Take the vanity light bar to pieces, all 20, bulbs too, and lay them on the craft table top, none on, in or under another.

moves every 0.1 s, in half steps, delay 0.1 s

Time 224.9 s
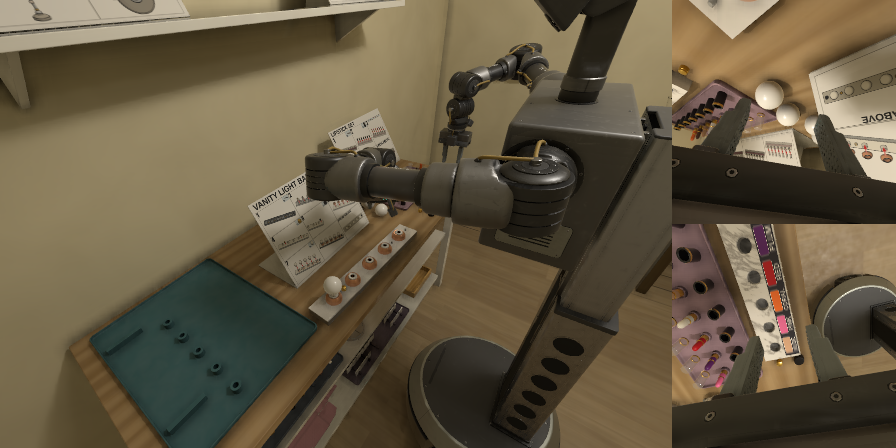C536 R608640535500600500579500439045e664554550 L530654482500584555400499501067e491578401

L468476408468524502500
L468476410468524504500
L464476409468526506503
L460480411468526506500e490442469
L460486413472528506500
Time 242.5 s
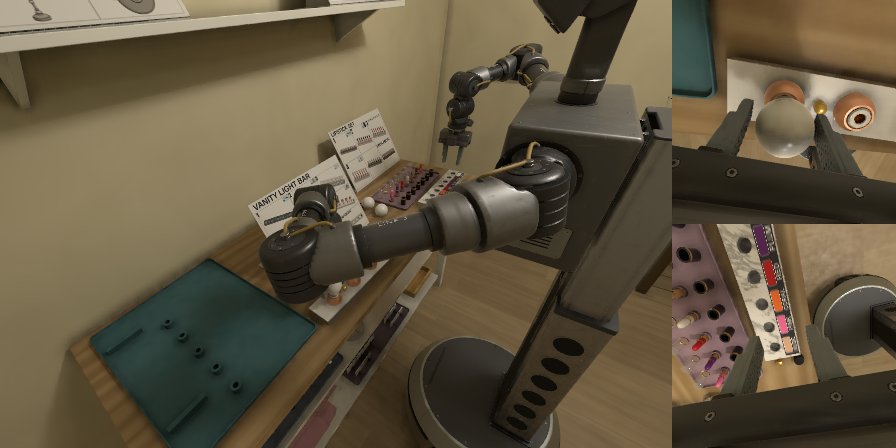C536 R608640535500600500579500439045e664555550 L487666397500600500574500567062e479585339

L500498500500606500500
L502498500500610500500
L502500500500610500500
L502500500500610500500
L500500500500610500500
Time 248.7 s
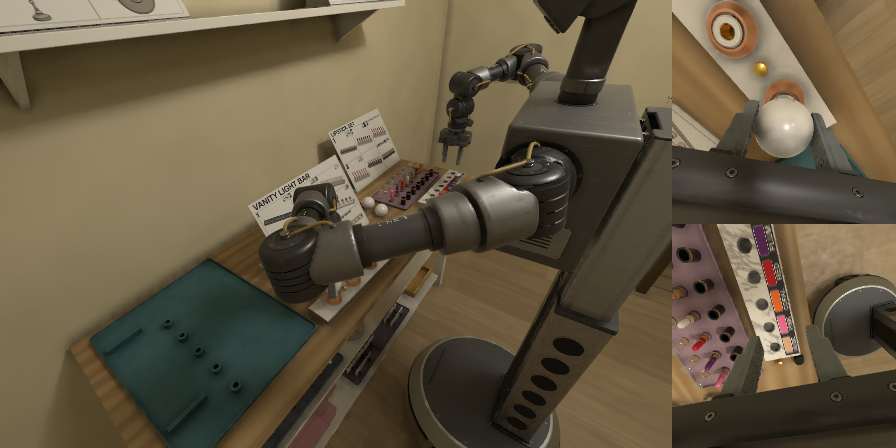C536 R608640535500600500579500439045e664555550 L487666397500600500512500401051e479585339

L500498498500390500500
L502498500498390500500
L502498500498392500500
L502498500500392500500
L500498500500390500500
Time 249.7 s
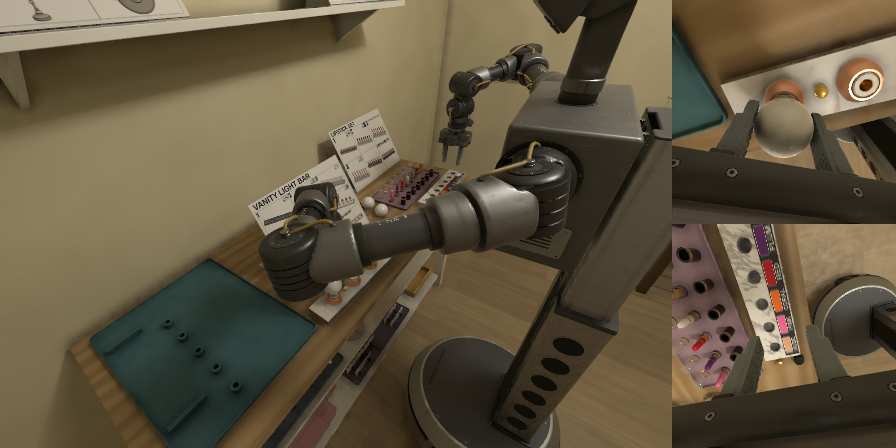C536 R608640535500600500579500439045e664555550 L487666397500600500590500544051e479585340

L500498500500436500500
L500498500500462500515
L500498500500484500511
hold
hold
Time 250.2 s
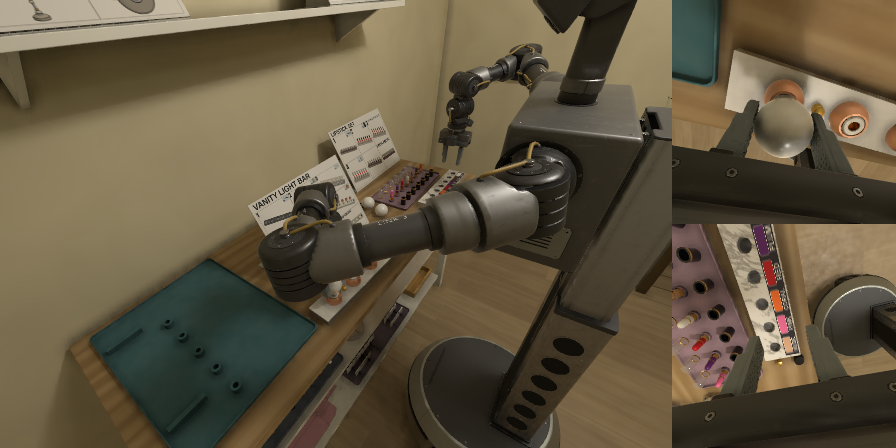C536 R608640535500600500579500439045e664555550 L487666397500600500558500582054e479585340

hold
hold
L500500498500508500500
L502500500500522500500
L502500500500546500500
L500500502500572500500
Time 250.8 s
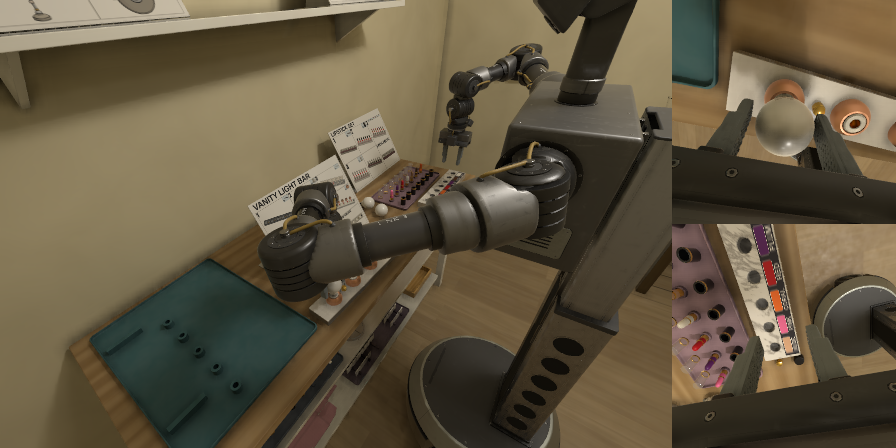C536 R608640535500600500579500439045e664555550 L487665397500600500563500578062e479584340

L500500500500594500500
L500500500500604500500
L500500498500606500500
L500500498500608500500
L500500500500610500500
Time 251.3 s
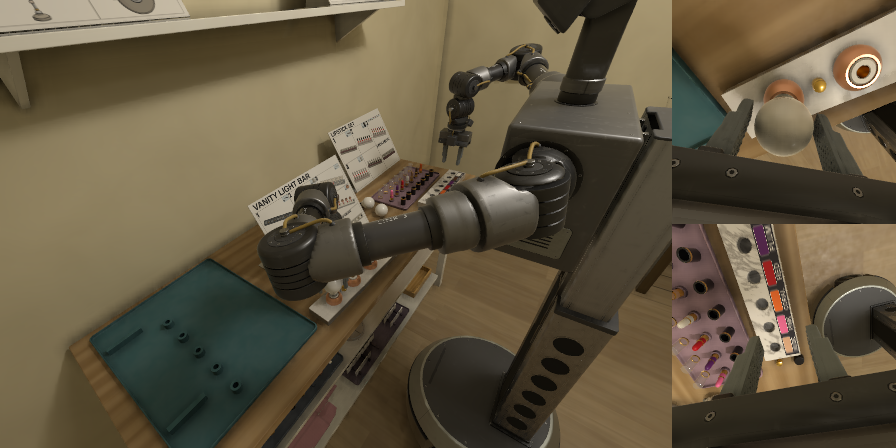C536 R608640535500600500579500439045e664555550 L487665397500600500599500510062e479584340

L500500500500610500500
L498500500500610500500
L498500498500610500500
L500500498500608500500
L500500500500608500500
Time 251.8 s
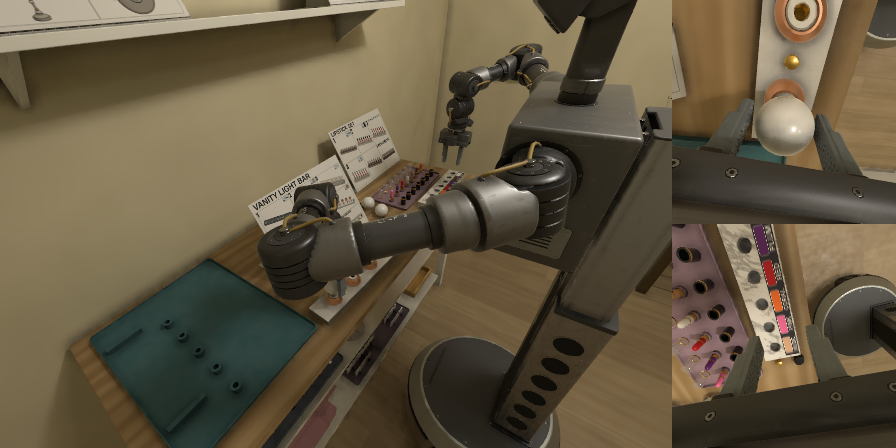C536 R608640535500600500579500439045e664555550 L487666397500600500565500424062e479583340

L500500500500608500500
L500500500500608500500
L502500500500608500500
L502500500500608500500
L502500500500610500500
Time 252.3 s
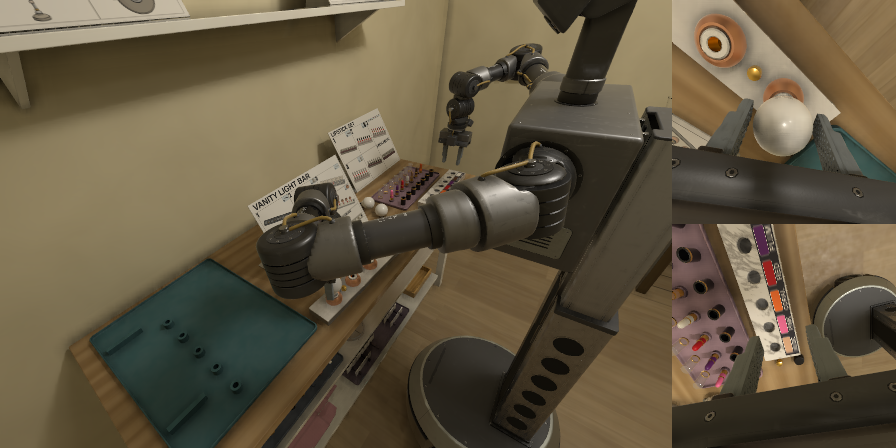C536 R608640535500600500579500439045e664555550 L487666397500600500475500403062e478583340

L502500500500610500500
L500500500500610500500
L500498502500608500500
L500498502500610500500
L500498500500610500500
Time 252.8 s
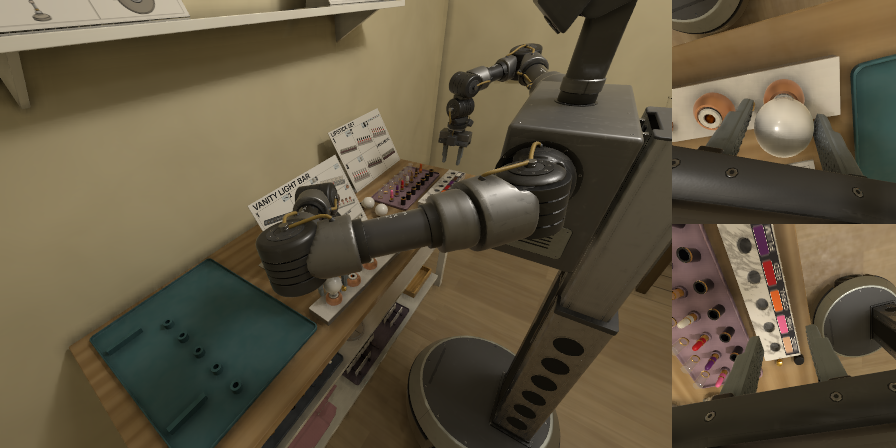C536 R608640535500600500579500439045e664555550 L487666397500600500406500466062e478582340

L498498500500608500500
L498498500500608500500
L500500500500608498500
L500502500500610498500
L500500500500608500500
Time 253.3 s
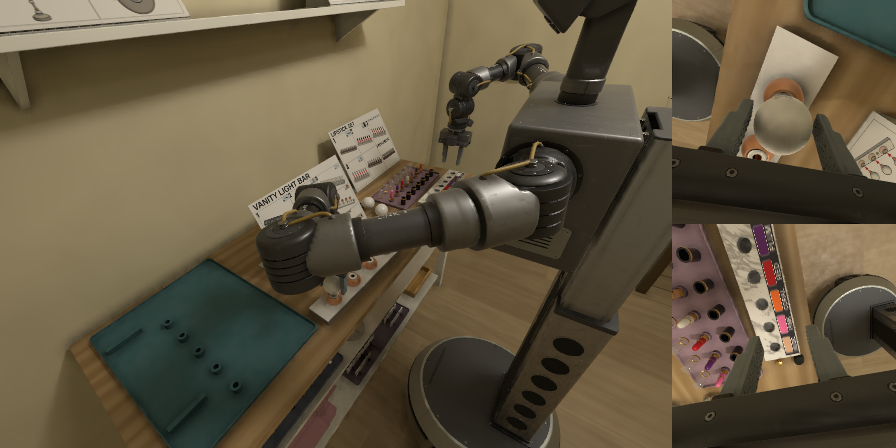C536 R608640535500600500579500439045e664555550 L487665397500600500418500557062e478581340

L500500500500604500500
L502500500500588500500
L502500500500562500500
L500500500500538500500
L500500500500516500500
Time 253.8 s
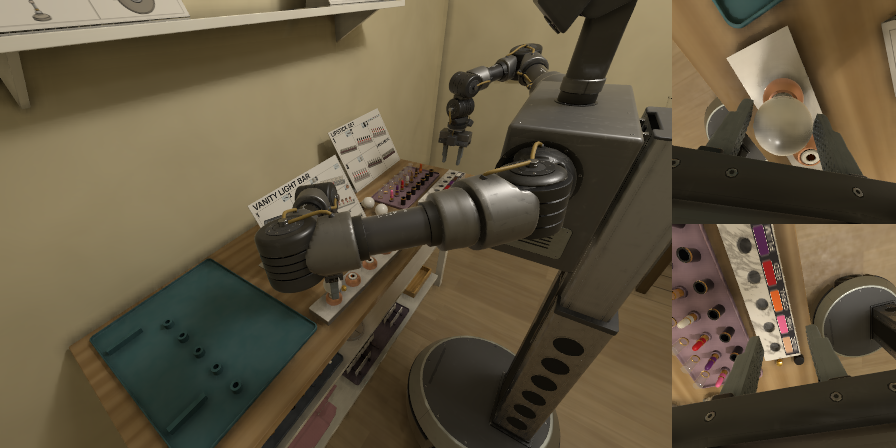C536 R608640535500600500579500439045e664555550 L487665397500600500484500599062e478580341

hold
hold
L500500500500500500496
hold
L500500500500500500496
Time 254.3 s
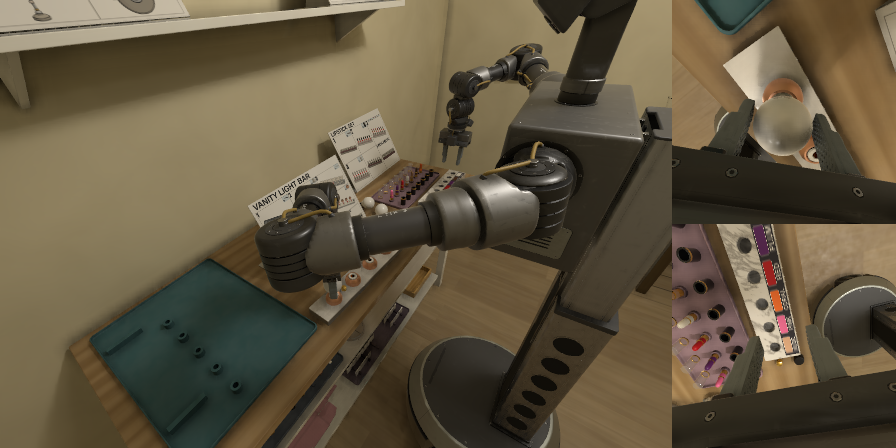C536 R608640535500600500579500439045e664555550 L487665397500600500492500600058e478580341

L500500500500500500496
L500500500500500500496
L500500500500500500496
L500500500500500500496
hold
L500500500500490500496
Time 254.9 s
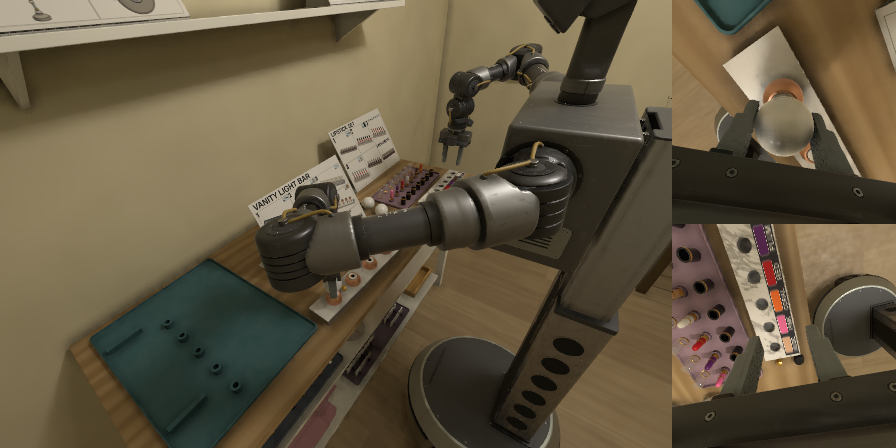C536 R608640535500600500579500439045e664555550 L487666397500600500492500600051e478580341

L500500498500476500500
L500500500500452500500
L500500500500424500500
L500500500500404500500
L500500500500394500500
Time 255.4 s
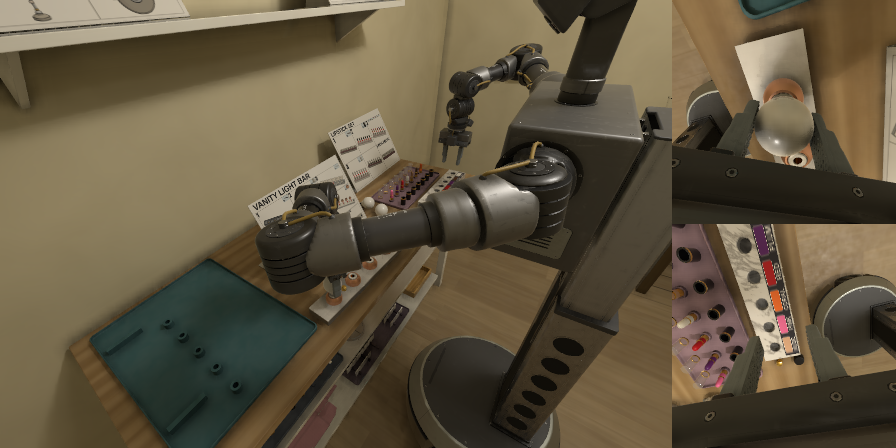C536 R608640535500600500579500439045e664555550 L487665397500600500453500588051e478581341

L500500498500388500500
L500500498500384500500
L500500498500386500500
L500500498500386500500
L500500498500388500500
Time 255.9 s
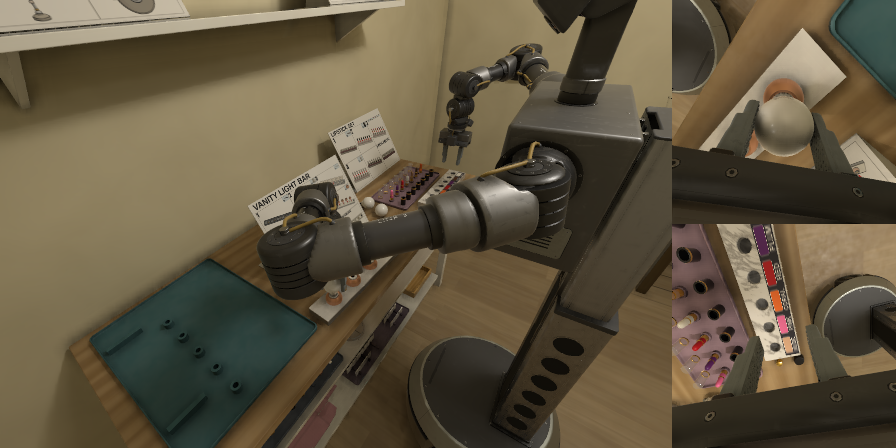C536 R608640535500600500579500439045e664555550 L487665397500600500400500509051e479583340

L500500500500386500500
L502500500500388500500
L502500500500386500500
L500500500500388500500
L500500500500392498500
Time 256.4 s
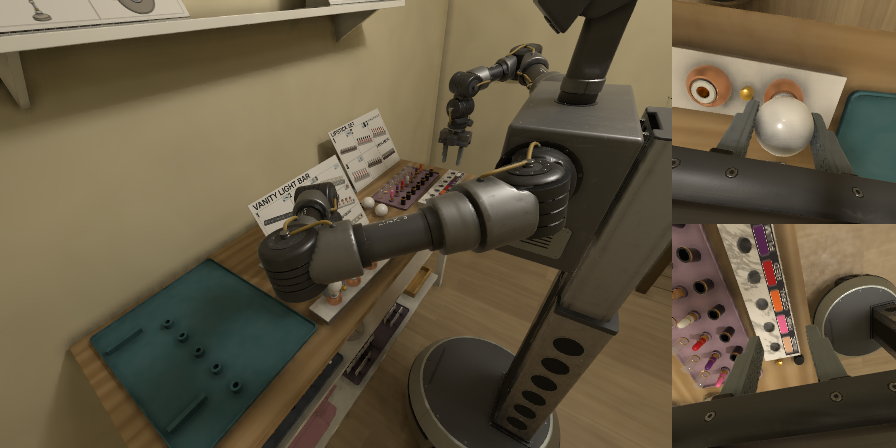C536 R608640535500600500579500439045e664555550 L487665397500600500438500421051e479585340

L500500500500410500500
L500500500500436500500
L500500500500462500500
L500500500500484500500
hold
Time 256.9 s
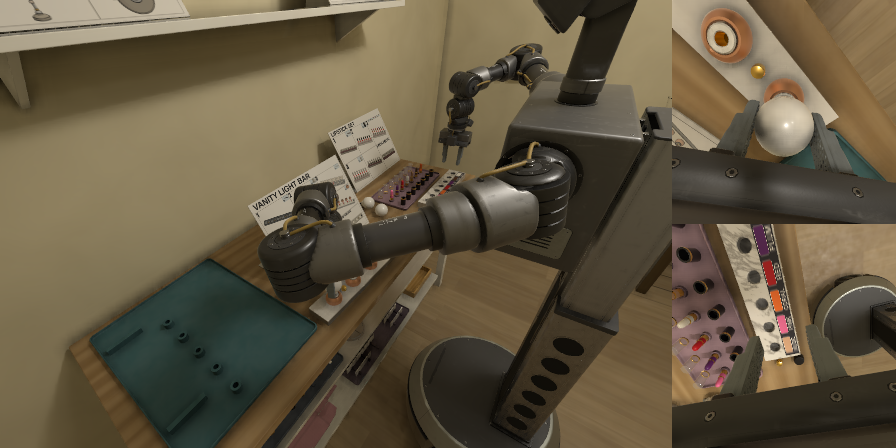C536 R608640535500600500579500439045e664555550 L487665397500600500494500400051e479585340

L500500500500500500500
hold
Le498490502
L500498500
Le498484502
L500496500
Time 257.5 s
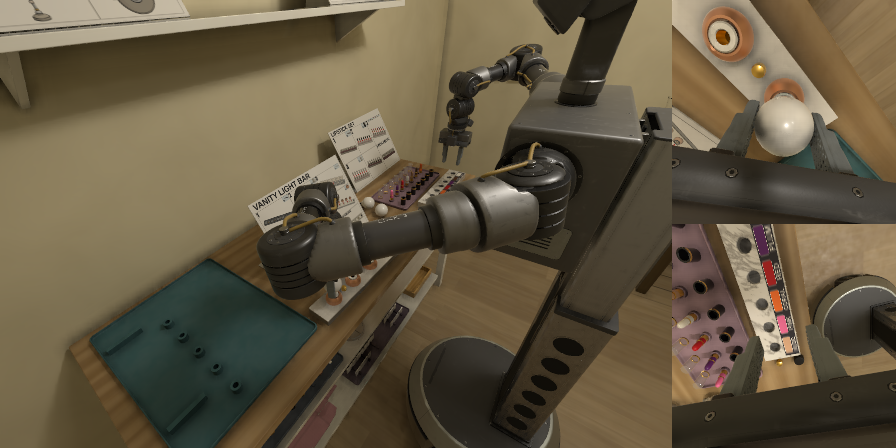C536 R608640535500600500579500439045e664555550 L487665397500600500494500400051e478583340

L500496500e498482502
hold
L500496500e498484502
hold
hold
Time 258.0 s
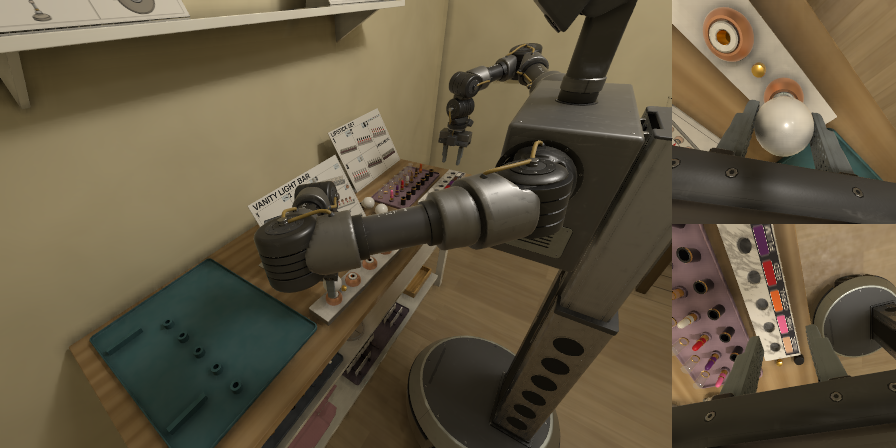C536 R608640535500600500579500439045e664554550 L487664397500600500494500400051e478580340

hold
L500496500
L498490500e498482502
L498482500
L500474500e498468502
L504468498e498460502
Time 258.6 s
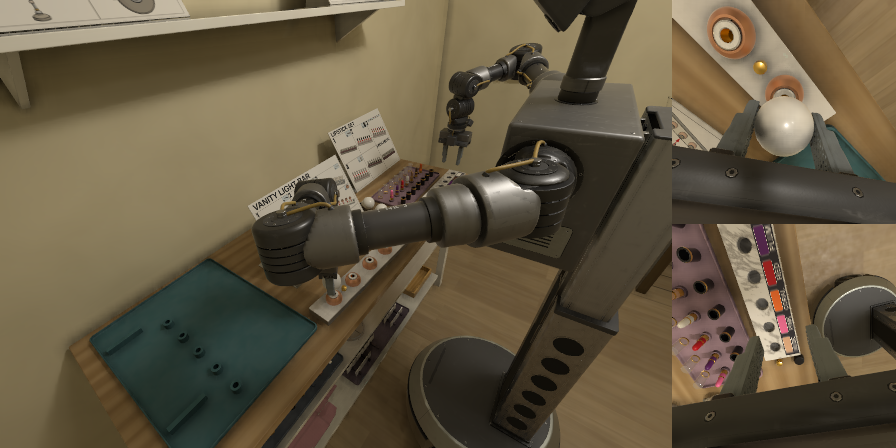C536 R608640535500600500579500439045e664554550 L487662397500600500494500400051e478576341

Re502504500 L506464502500502502500e498452506
L515466515500508506500
L524468534501514510500e497452548
Re500498500 L534474554501522514500e499440578
L544482567503528516500e505438601
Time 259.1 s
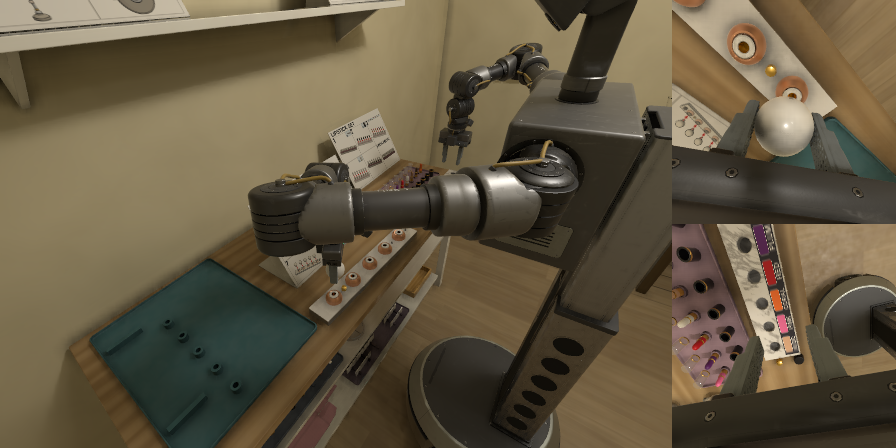C536 R608640535500600500579500439045e664554550 L490653401495600501488500401051e477566345

L549488572505530518500e512450611
L549484574507530519500e518452614
L549490574507530520500e526462618
L549494576507530520500
L547496577509530521500
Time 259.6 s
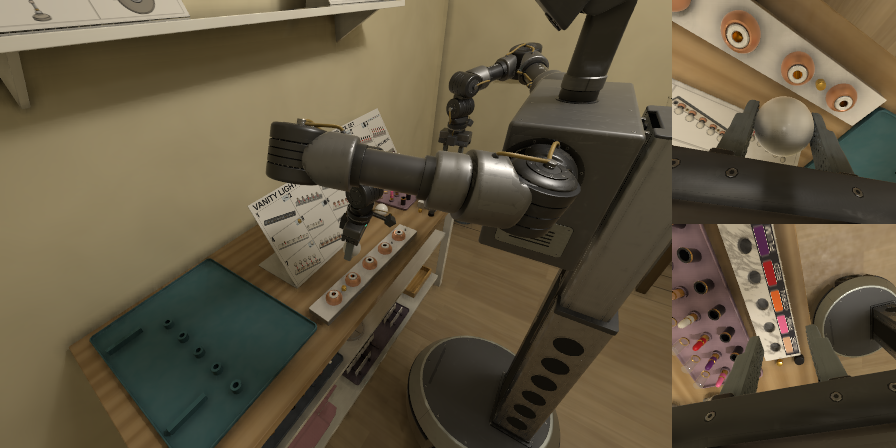C536 R608640535500600500579500439045e664554550 L502651420479597509462500408051e480553373

L547496575511528519500e539496599
L547500571513528519500e545494599
L549502572515528519500e559484602
L547500569515528519500
L547500569515528519500
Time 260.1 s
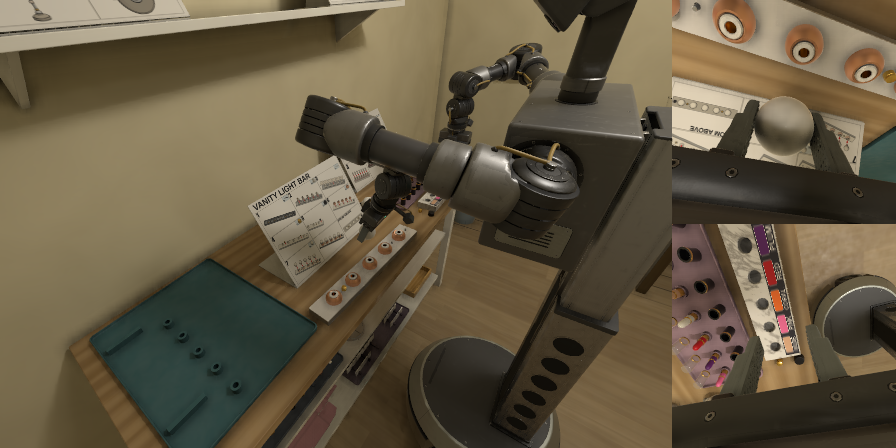C536 R608640535500600500579500439045e664554550 L515651439467591525440500420051e492550400

L549494572517528517500
L549500572517528517500e557514570
L549500572519528515500
L549502572519528515500
L549506574519524513500
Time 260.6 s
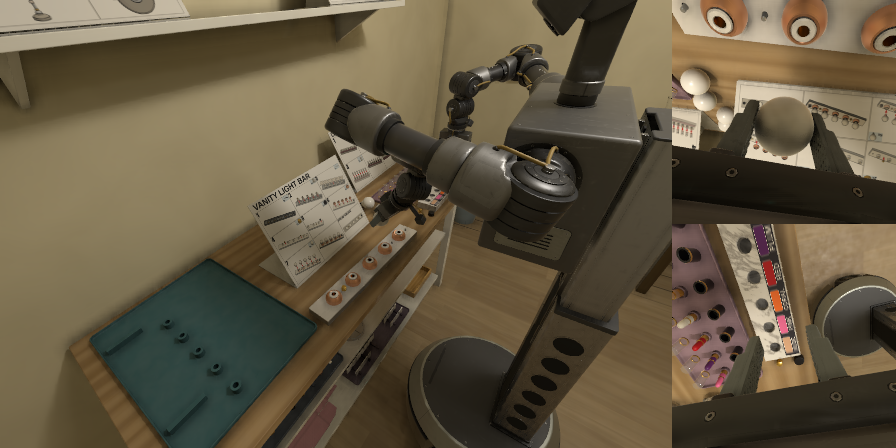C536 R608640535500600500579500439045e664555550 L527650457463580547422500437051e506553419

L551512576521522513500
L551516578521520513500
L551520580521518513500
L555520582523518512500e528572524
L559520582523518510500e506592504
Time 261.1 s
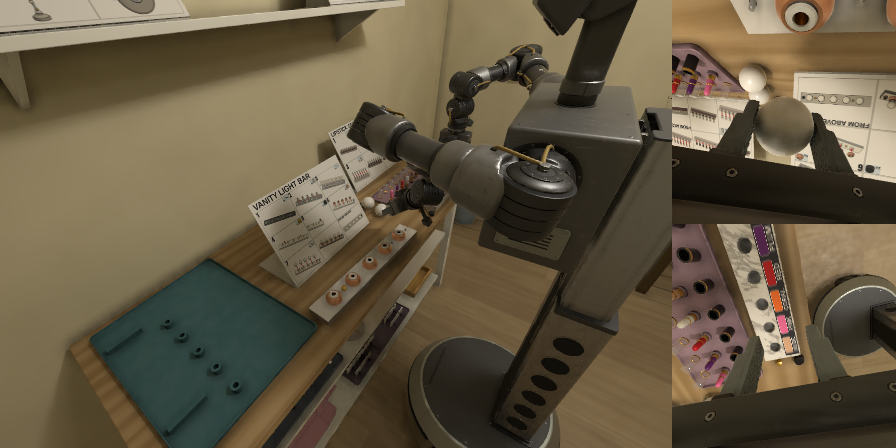C536 R608640535500600500579500439045e664555550 L540654477464566566412500453051e519564430

L553526580521516509500e491588489
L541532577520514507500e498554494
L531542574516512505500e516524507
L523552570512510503500e531516518
L518550563508508503500e535520516
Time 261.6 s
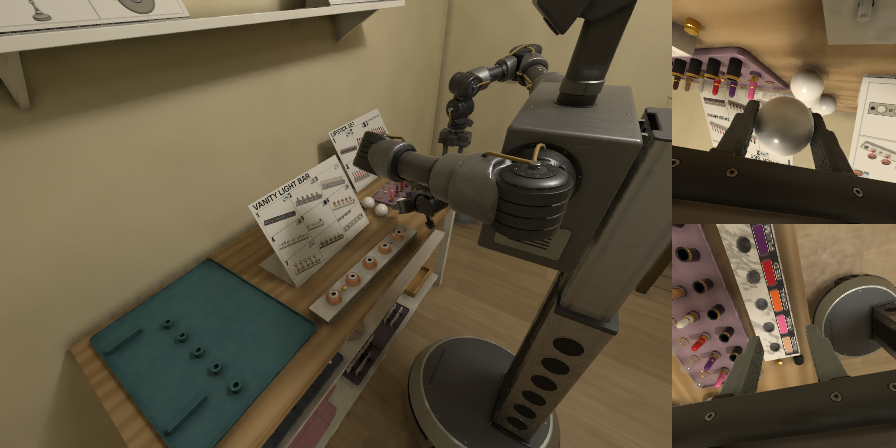C536 R608640535500600500579500439045e664555550 L551663497468552580407500463051e521581432

L513550549506506502500e529530510
L506546530506504500500e522534503
L501542516e514534501
L496534506
L496526506500500500500e506524496
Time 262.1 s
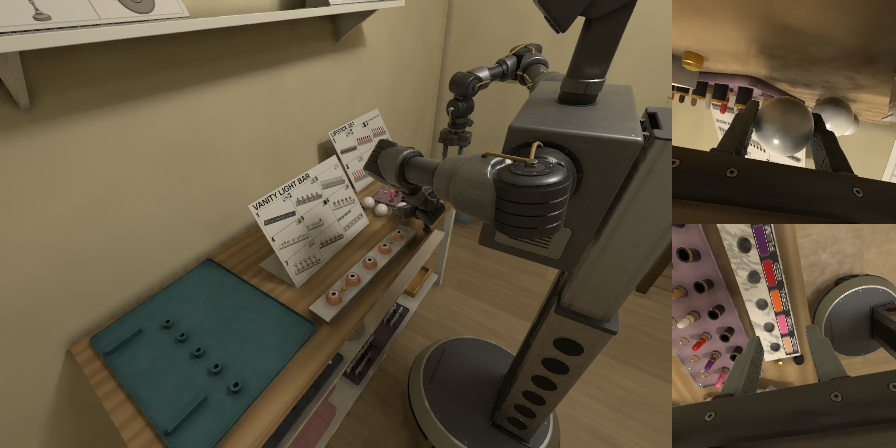C536 R608640535500600500579500439045e664555550 L554674507470547583406500466051e528589434

L498518504
L500514498e498518494
L502508496
L500504496e491514491
hold
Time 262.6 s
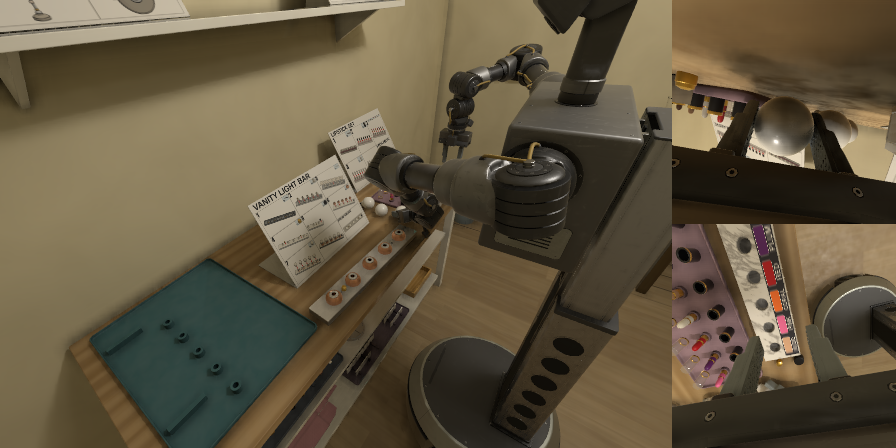C536 R608640535500600500579500439045e664555550 L554678507470547583406500466051e529593433

L498502500500500500500
L498500500
hold
hold
L500500500500500500514
L500500500500500500513
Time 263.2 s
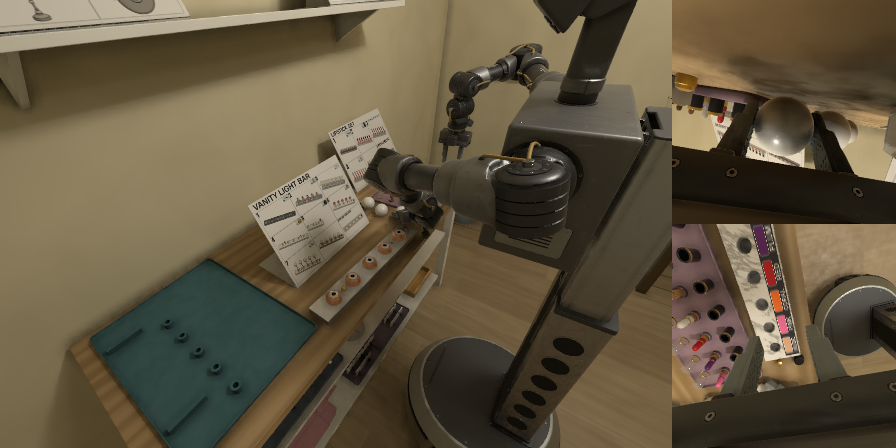C536 R608640535500600500579500439045e664555550 L553678507470547583406500466051e528594433

hold
hold
hold
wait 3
L500494496
L500488494498500500504e481502489
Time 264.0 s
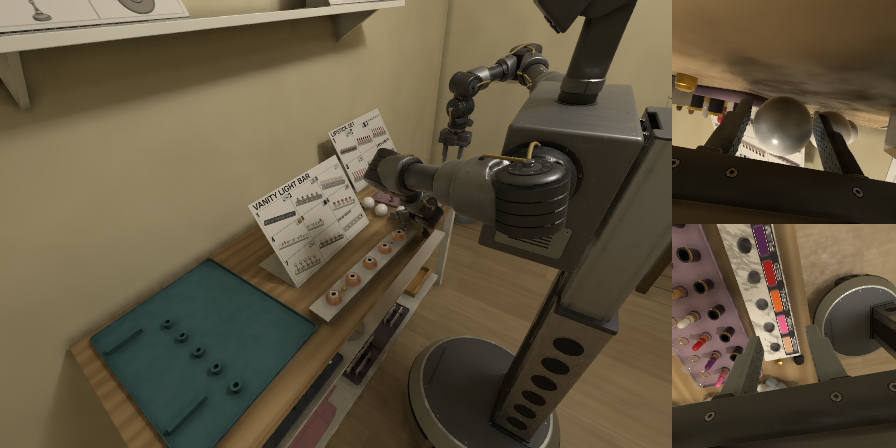C536 R608640535500600500579500439045e664555550 L553678507470547583406500466064e528594433

L500480494494500498500e465508478
L500474494490500497500e458514469
L503468490488500495500e454520463
L505466486486502495500e455530457
L503466480480502493500
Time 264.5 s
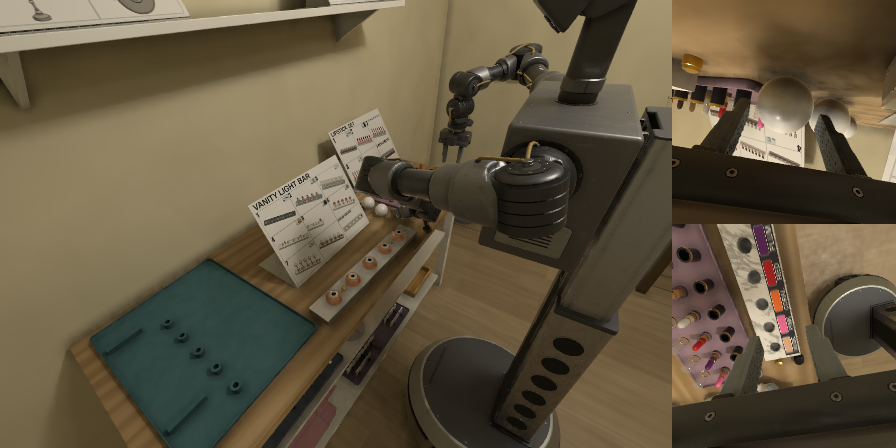C536 R608640535500600500579500439045e664554550 L554673506471553580406500466068e520596427

L498466474473504490500
L494466468467504488500
L490470463465506488503e499526486
L489476457463506487500e501488508
L489484453461506489500e497452522
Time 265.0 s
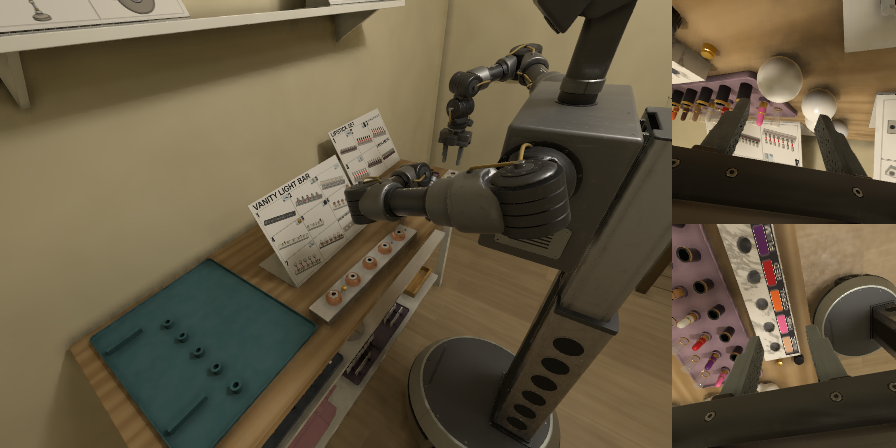C536 R608640535500600500579500439045e664555550 L553664499480572566405501470068e513607417

L492494445461508489496e490430523
L490502439460508491500e485422519
L486506437460508491500e483420515
L486504437459508491500e487420511
L486508435459510491500e491428509
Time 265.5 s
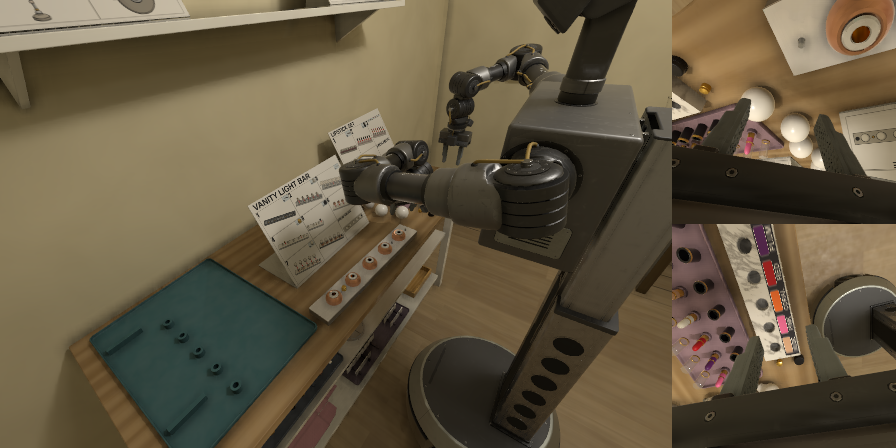C536 R608640535500600500579500439045e664555550 L550663485490591540403500477067e510591421

L488508435460510491500e495432510
L486518437460510493500e499450510
L486522443464510494503e505462510
L487524457472508496500
L488518471482506497500e506484506
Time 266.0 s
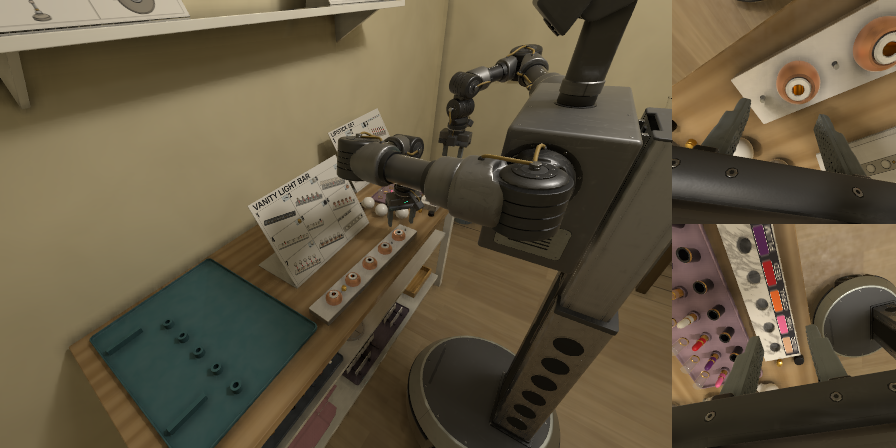C536 R608640535500600500579500439045e664555550 L547666469499600509401500485067e509578422

L493514483490504499496
L496502494
hold
hold
hold
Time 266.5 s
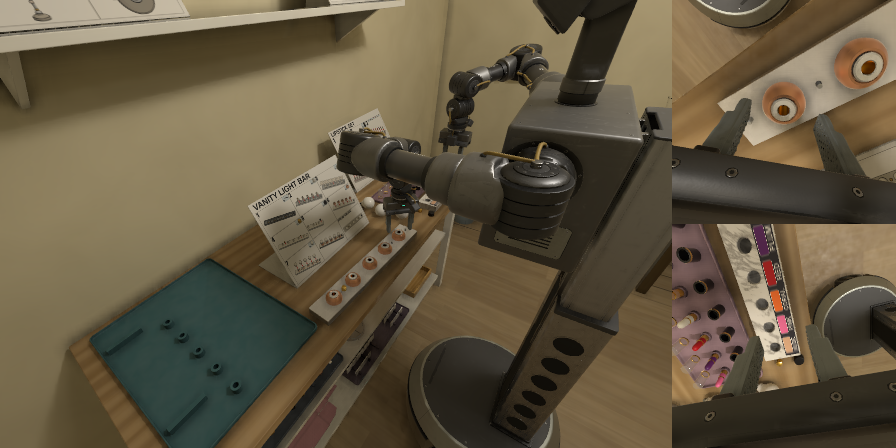C536 R608640535500600500579500439045e664555550 L546669465500600500401500488066e509576423

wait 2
L500506500
L500514500500500500503
L500522500
L500528500500500500497
L500528498
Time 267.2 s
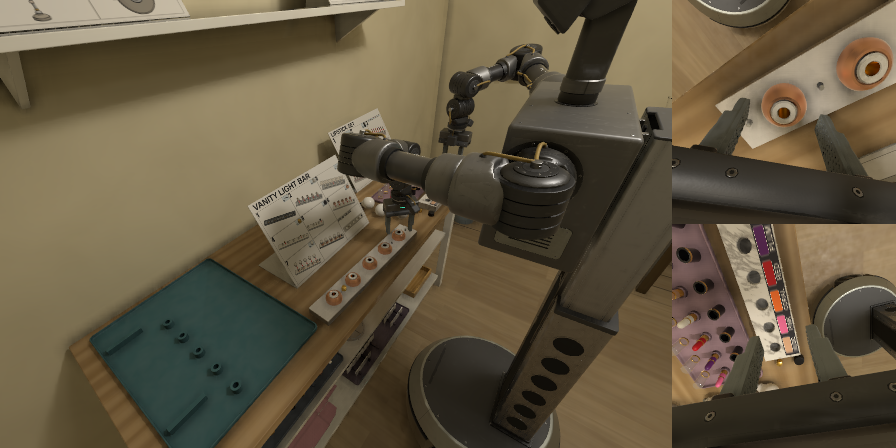C536 R608640535500600500579500439045e664555550 L545671466500600500401500488069e510577424

L500524498
L500516500
L500510500
hold
hold
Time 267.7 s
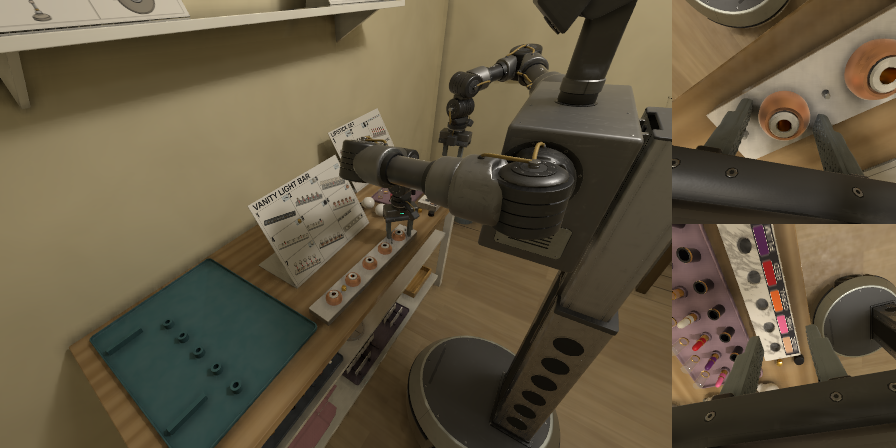C536 R608640535500600500579500439045e664555550 L546676465500600500401500488064e511581424

hold
L500500500500500500496
hold
L500500498500500500496
hold
L500500500500500500496
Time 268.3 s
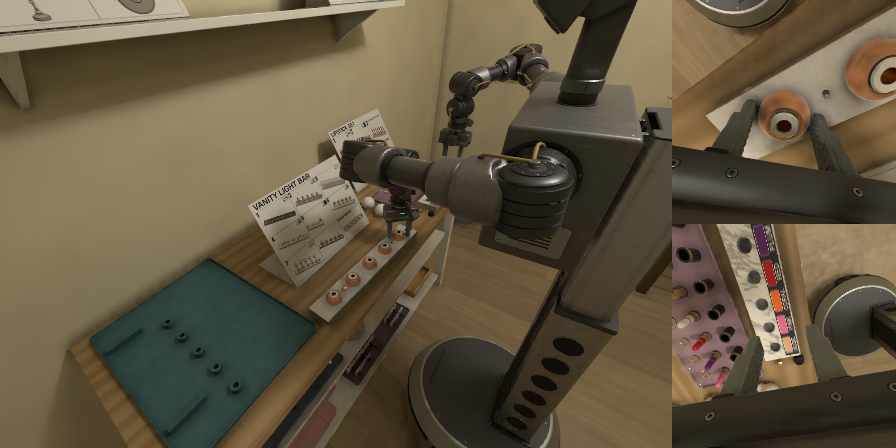C536 R608640535500600500579500439045e664555550 L546677465500600500401500488056e511581424

hold
L500500500500500500496
hold
L500500500500500500496
hold
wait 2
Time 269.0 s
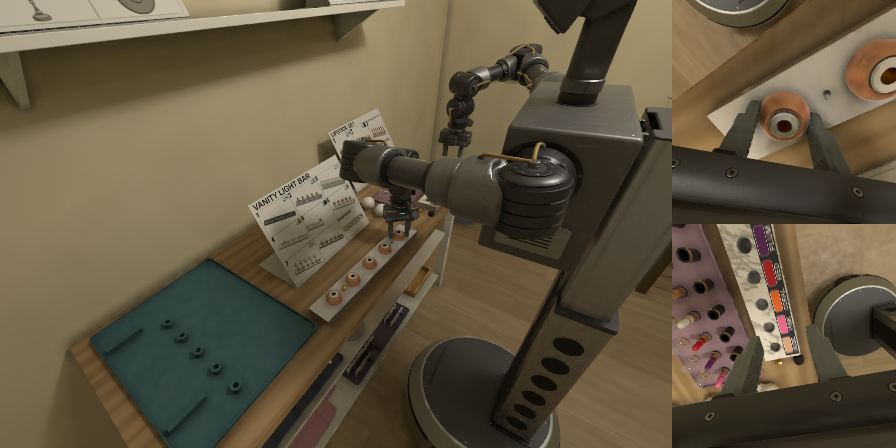C536 R608640535500600500579500439045e664555550 L546677465500600500401500488048e511581424

L498498498
L498496500
L500492500
L500490500
L500490500
hold
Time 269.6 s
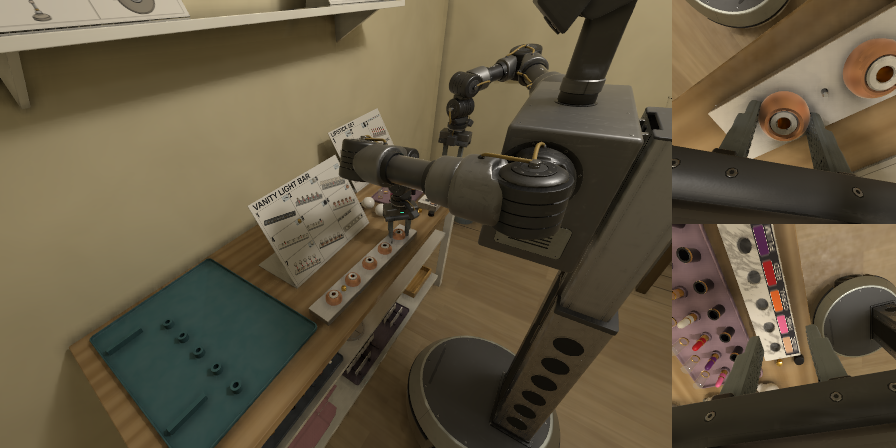C536 R608640535500600500579500439045e664555550 L545675465500600500401500488048e510580424

L500496500
hold
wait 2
L500496500
L500492500
L500484502
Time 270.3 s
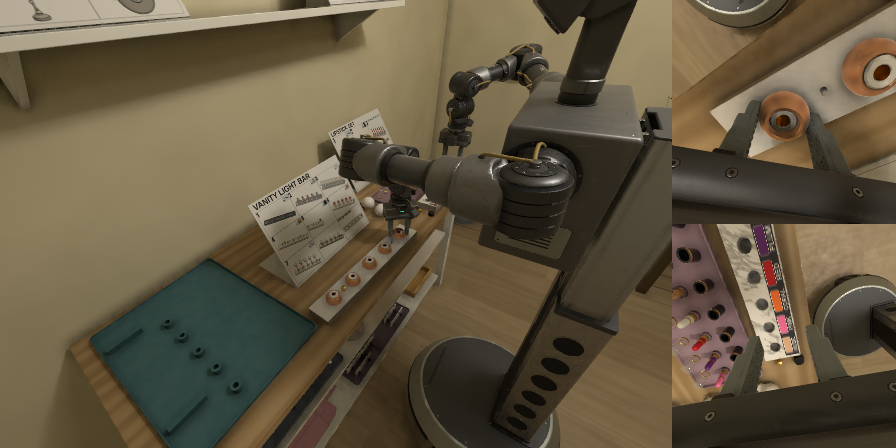C536 R608640535500600500579500439045e664555550 L545674466500600500401500488048e510579424

L498476500
L495468492500498500500
L488464477500496500500
L475470452500494500500
L461478431500492500500
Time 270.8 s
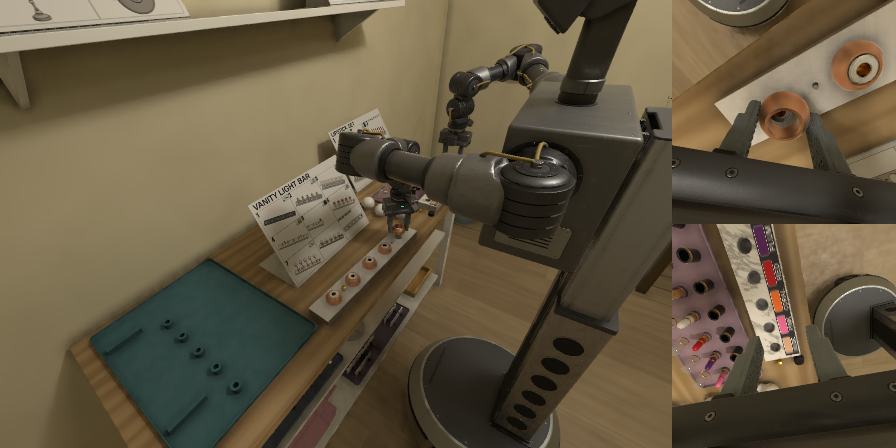C536 R608640535500600500579500439045e664555550 L544668464500600500401500487048e508575422

L448488412498490498500
L442496408498490498500
L442502408498490500500
L442504408500492500500
L440502408500492500500
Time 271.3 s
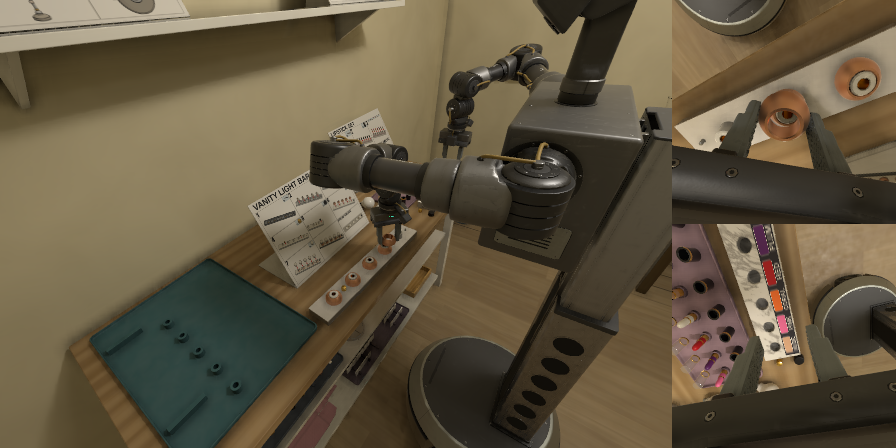C536 R608640535500600500579500439045e664555550 L532665443500600500402500479048e492573404

L436502405500492500500
L432498403498492500500
L430496405498492500500
L430496405500492500500
L434500407500492500500
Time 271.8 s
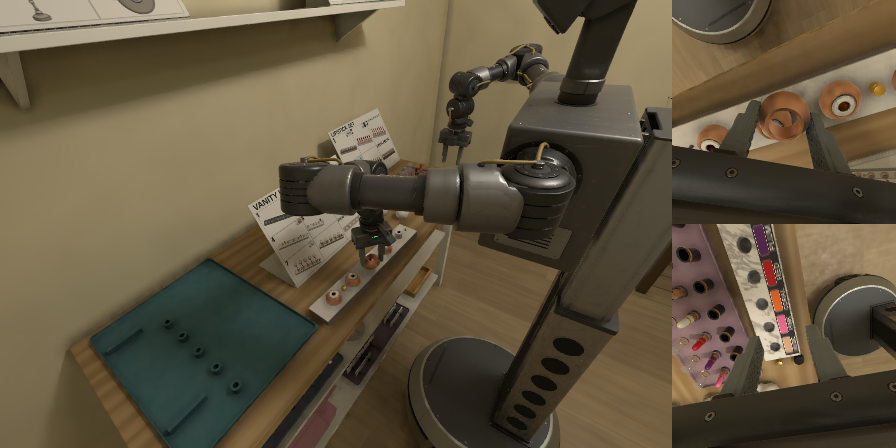C536 R608640535500600500579500439045e664555550 L515665419500600500404500472048e480573376

L434500409500490500500
L436500411498490500500
L436502411498492502500
L436506411500492502500
L434504411500492500500
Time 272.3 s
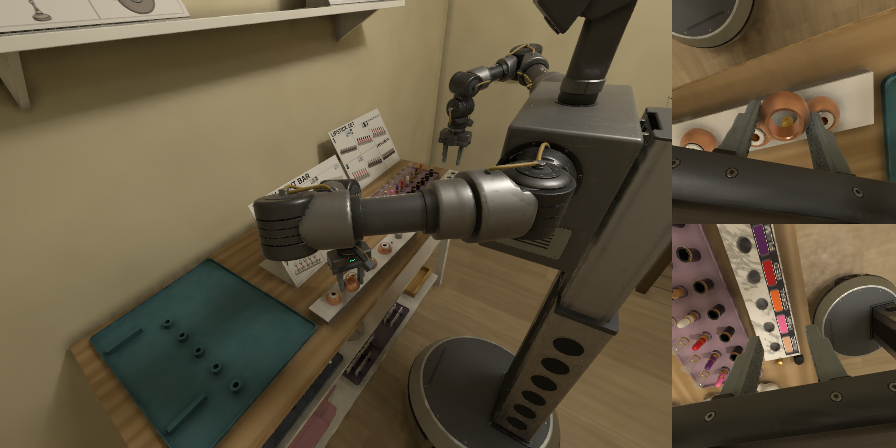C536 R608640535500600500579500439045e664555550 L498665396500600500406500465048e477572346

L434502409500492500500
L432498409500492500500
L434498409500490500500
L432500409500490500500
L434504409500492502500
